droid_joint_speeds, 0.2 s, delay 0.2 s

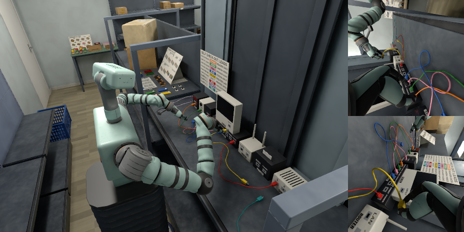R joints 51 22 -35 108 50 -94 2, 541 -33 175, 70 -27 -67, 35 94 -1, 4, tips 11 27 104, 13 49 106, 6 38 53. L joints 15 72 -19 131 69 -53 -22, 435 260 115, 67 18 -72, -25 97 1, 14, tips 13 -20 104, 13 -58 105, 5 -36 62. Torso joints 387. Base. Camera -6 -838 882, 27 80 -53, 93 -36 -7

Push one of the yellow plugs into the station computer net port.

[0.11, -0.18, -0.24, -0.65, 0.12, 0.84, -0.80, 1.00, 0.000, 0.000, 0.000, 0.000, 0.000, 0.000, 0.000, 0.000, 0.000, 0.00, 0.00, 0.00, 0.00, 0.00, 0.00, 0.00, 0.83, 0.000, 0.000, 0.000, 0.000, 0.000, 0.000, 0.000, 0.000, 0.000, 0.000, 0.000, 0.000, 0.00]
